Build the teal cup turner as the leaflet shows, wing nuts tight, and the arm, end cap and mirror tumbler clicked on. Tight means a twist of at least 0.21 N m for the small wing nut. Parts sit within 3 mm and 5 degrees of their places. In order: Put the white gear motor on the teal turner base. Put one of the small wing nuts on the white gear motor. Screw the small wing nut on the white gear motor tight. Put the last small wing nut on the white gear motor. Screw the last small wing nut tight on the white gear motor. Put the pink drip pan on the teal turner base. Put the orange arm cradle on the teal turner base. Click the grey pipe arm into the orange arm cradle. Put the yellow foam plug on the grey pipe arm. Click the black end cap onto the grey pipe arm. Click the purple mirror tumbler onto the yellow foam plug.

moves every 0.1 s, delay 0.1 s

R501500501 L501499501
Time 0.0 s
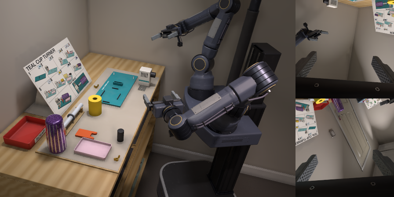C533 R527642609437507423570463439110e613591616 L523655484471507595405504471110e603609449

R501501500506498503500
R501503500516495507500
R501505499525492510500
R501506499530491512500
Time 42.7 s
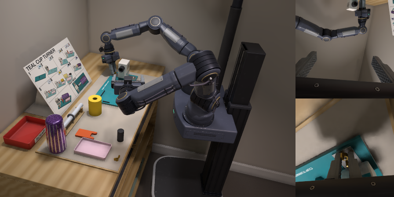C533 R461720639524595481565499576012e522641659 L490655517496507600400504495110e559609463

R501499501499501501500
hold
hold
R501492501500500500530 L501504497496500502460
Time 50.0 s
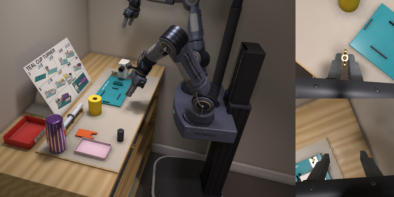C533 R475655683471594518552500585060e570602659 L490703555459590486467500594013e534603502

L504498558501508500500
L504498557501508500500e483514536
L503498556500508501500e485515536
L502499557500508501500e487516539
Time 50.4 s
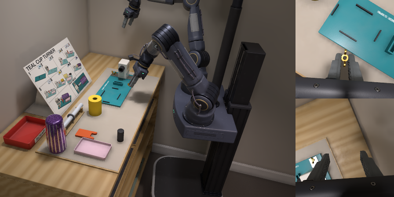C533 R475655683471594518552500585060e570602659 L491703580458590490478500597013e526607518

L502500556501508500500e491516539
L502502556501508500500e493518540
L503504556501508501500e495520541
L502507554501507501500
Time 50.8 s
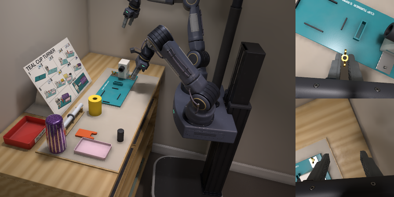C533 R475655683471594518552500585060e570602659 L492704604457590495488500599013e522614534

L503510552501508500500
L504512551500508500500
L504513545500506501500
L504517531501504501500
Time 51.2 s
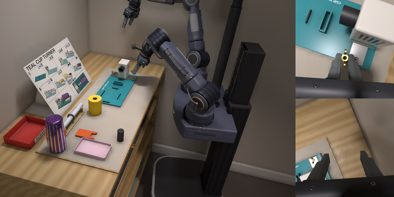C533 R475655683471594518552500585060e570602659 L494709628456590499500500600013e523626556

L501519514e497517513
L500513503501501500500
hold
hold
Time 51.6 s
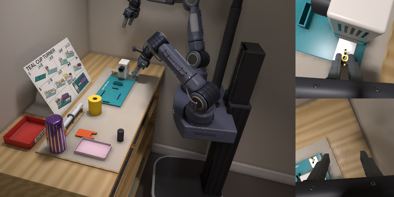C533 R475655683471594518552500585060e570602659 L494714632456590501502499600013e522630559

hold
hold
hold
L500499498
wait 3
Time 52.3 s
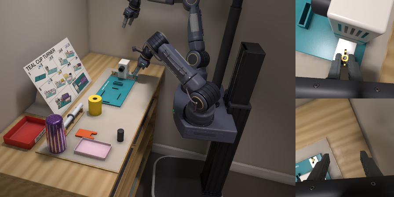C533 R475655683471594518552500585060e570602659 L494714632456590501502499600013e522630559

L501500499
L501503498
L501505498
L500506498
L500506498
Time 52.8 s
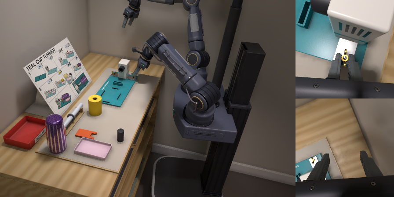C533 R475655683471594518552500585060e570602659 L494716631456590501502499600013e522631559

L501506498
L501505498
L501505498
hold
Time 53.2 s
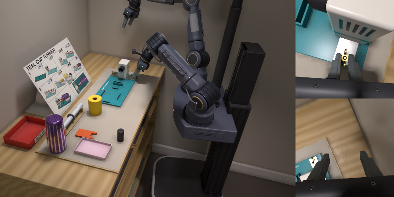C533 R475655683471594518552500585060e570602659 L494719631456590501502499600013e522632560

L501502498499500499500
hold
hold
L501499499500500500500
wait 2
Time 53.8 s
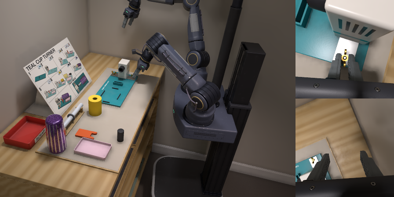C533 R475655683471594518552500585060e570602659 L494719631456590501502500600013e522632560

hold
L501499499500500500533
hold
hold
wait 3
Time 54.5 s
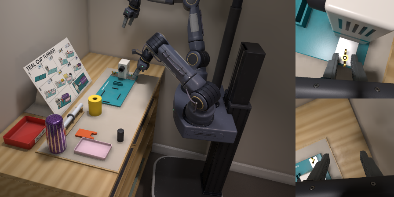C533 R475655683471594518552500585060e570602659 L494719631456590501502500600039e522632560

hold
L500499495
L499498489
L504497488
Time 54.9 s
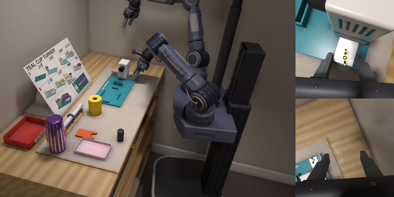C533 R475655683471594518552500585060e570602659 L494719630456590501502500600046e521631558

L512498491
L516499491
L514499487
L506499483
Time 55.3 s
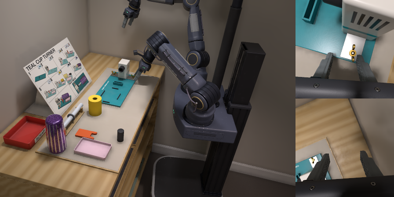C533 R475655683471594518552500585060e570602659 L498718626456590501502500600046e522627556

L498499481
L490499483
L483499487
L478499495e491508494
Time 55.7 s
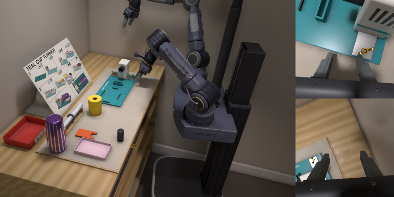C533 R475655683471594518552500585060e570602659 L497718621456590502502499600046e521625552

L477499501e491511499
L481499508
L487498513
L496499516
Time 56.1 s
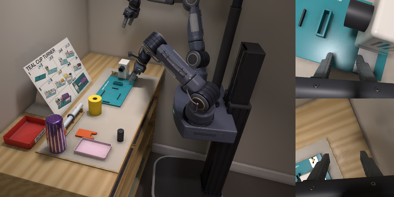C533 R475655683471594518552500585060e570602659 L487718622457590501502500600046e518629552

L504499517
L512499515
L518499511
L523499505
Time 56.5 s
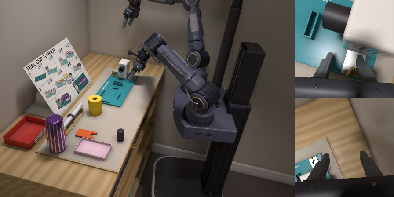C533 R475655683471594518552500585060e570602659 L488718627456590501502500600045e520631556

L526500498
L522500491
L515499485
L507499482e497494489
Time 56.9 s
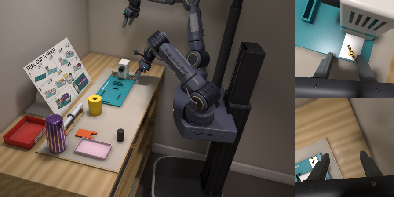C533 R475655683471594518552500585060e570602659 L498718627456590501502500600046e523627556

L500499482e494496487
L491500483
L483500487
L477500494
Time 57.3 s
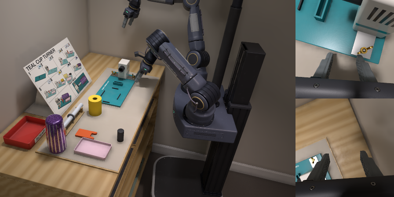C533 R475655683471594518552500585060e570602659 L496718620456590501502499600046e520626551

L477500500
L480500507
L487499513
L496499516
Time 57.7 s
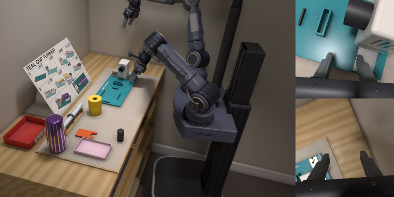C533 R475655683471594518552500585060e570602659 L488718621457590501502500600046e519628551

L503499516
L511500515
L518500512
L523500505e505499506
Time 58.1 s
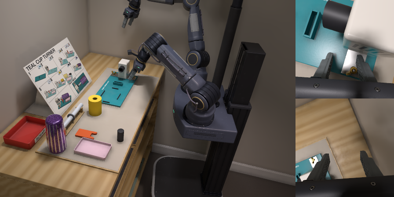C533 R475655683471594518552500585060e570602659 L489718628456590501501500600045e521631557

L526500499e504496502
L522499491
L516499486
L507499482
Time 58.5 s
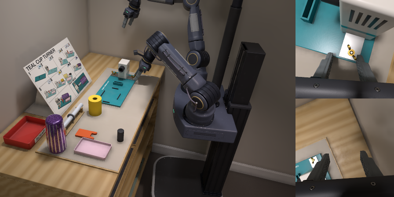C533 R475655683471594518552500585060e570601659 L497718628456590501502500600046e522629557

L499499481
L491499482
L484499486
L479499494
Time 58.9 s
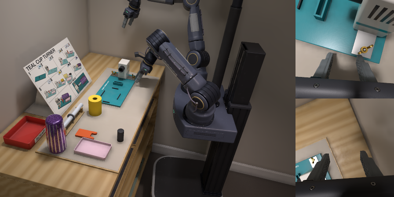C533 R475655683471594518552500585060e570601659 L498718621456590501502499600046e521625552

L477499501
L479499507
L485499513
L494499516
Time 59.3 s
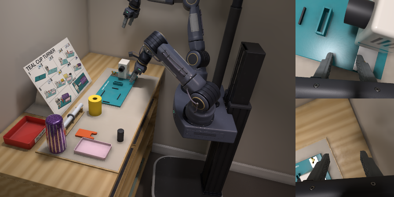C533 R475655683471594518552500585060e570602659 L488718621457590501502500600046e519629553

L502499517e501511513
L510499515
L517500512
L522500505
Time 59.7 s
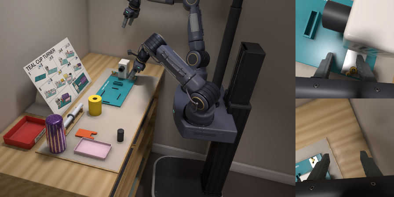C533 R475655683471594518552500585060e570602659 L489718628456590501502500600046e520631557

L526500499
L523500492
L515499486
L507499482
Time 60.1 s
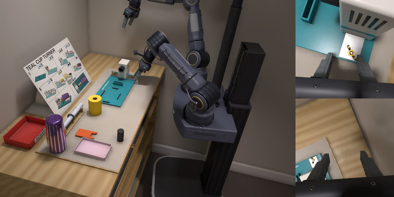C533 R475655683471594518552500585060e570602659 L497718628456590501502500600046e522629557

L500499481
L492500482
L485500486
L480499493e491507493
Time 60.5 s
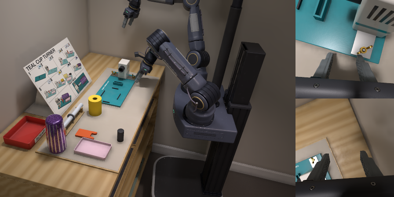C533 R475655683471594518552500585060e570602659 L497718620456590501502499600046e521625552

L478499499
L479498506
L485498512
L494498515
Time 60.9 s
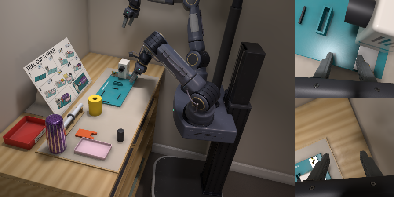C533 R475655683471594518552500585060e570602659 L488718621457590501502500600046e519629552

L501498517
L508498515
L516499511
L521500504
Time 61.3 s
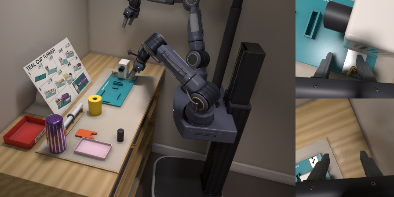C533 R475655683471594518552500585060e570602659 L488718627456590501502500600046e520631556

L522500498
L518501496
hold
hold
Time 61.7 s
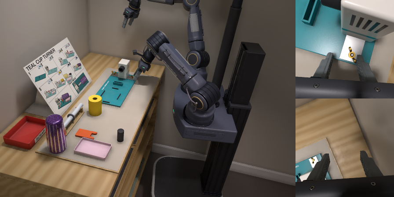C533 R475655683471594518552500585060e570602659 L496718628456590501502500600046e522629557

hold
L498500503500497502482
L495501507499493505500
L495501510499492506500
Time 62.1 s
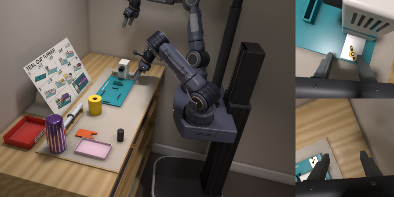C533 R475655683471594518552500585060e570602659 L495719628455589500499500600046e524630560

L496500509500493506500
L498500504
hold
hold
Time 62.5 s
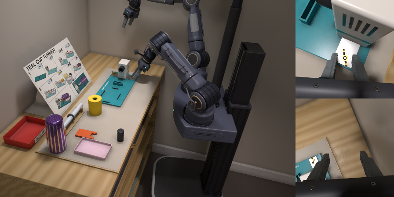C533 R475655683471594518552500585060e570602659 L494719631449586495491500600028e526632565

L500499499500500501472
hold
hold
L501499499
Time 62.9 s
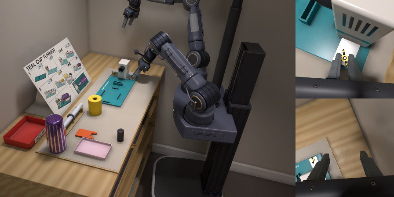C533 R475655683471594518552500585060e570602659 L493719631449586495491500600012e526632565

L501499499500501500500e496503498
L501499499500508500500
L501499499500516500500
L501500500500520500500
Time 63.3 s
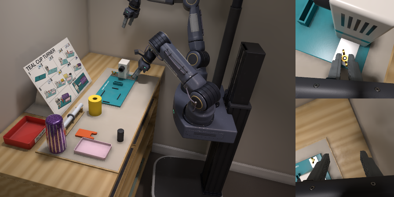C533 R475655683471594518552500585060e570602659 L493719631448586501502500600012e524631562

L501500500500520500500
L501500500500520499500
L501500499500520499500
L501500499501520500500
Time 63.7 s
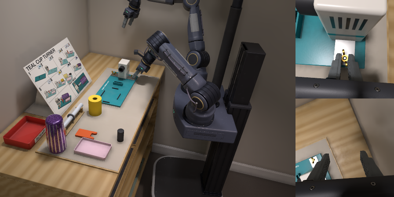C533 R475655683471594518552500585060e570602659 L493719631451586515531500595012e521628555

L500500500501520500500
L500500500500520500500e487502480
L500500499500520500500
L500500499500519500500
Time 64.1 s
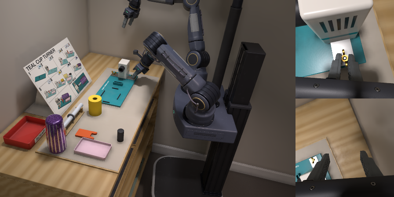C533 R475655683471594518552500585060e570602659 L494719631457586529556500583012e517628548

L500500499500517500500
L500499499500515500500
L500499499500514499500
hold
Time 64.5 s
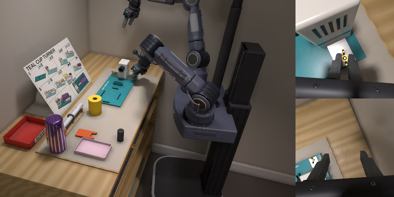C533 R475655683471594518552500585060e570602659 L494719631465586537573500568012e513629542

L500499499501503500500
hold
hold
L500499499501501500518
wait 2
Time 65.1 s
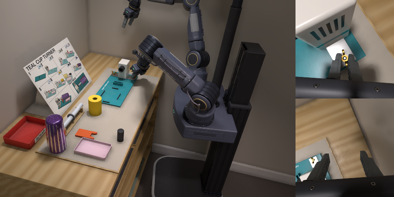C533 R475655683471594518552500585060e570602659 L494719631466586538575500566012e513629541

hold
hold
L501499500500500500500
L501497498500500500540
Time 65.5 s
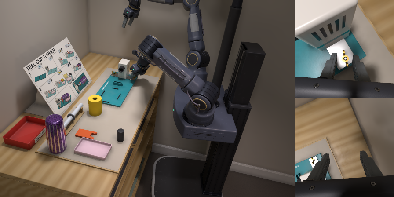C533 R475655683471594518552500585060e570602659 L493719631466586539575500566030e513629541

L503485494500500500540
L504474485500499500540
L500478468499497499540
L496490452499495498537e502484462
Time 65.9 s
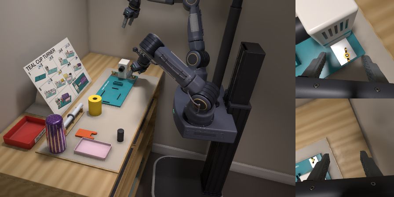C533 R475655683471594518552500585060e570602659 L494712625466586538574500567088e515623534

L493498445499494498500e501487459
L493499443499494499500e504487459
L493499443499494499500
L493499444499494498500
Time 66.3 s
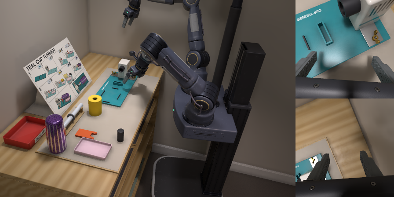C533 R475655683471594518552500585060e570602659 L490711602464587534568499573110e516617517

L492498444499494498500
L492498443499494498500
L493498445499494498500e516492461
L492498445499494498500e517494463
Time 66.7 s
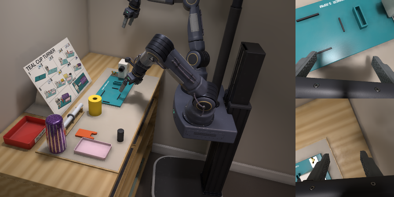C533 R475655683471594518552500585060e570602659 L487711582464588530562498578110e521613504

L492498445498494498500e519494465
L491498444498494499500e521494467
L492498446499494499500
L491498444499494498500
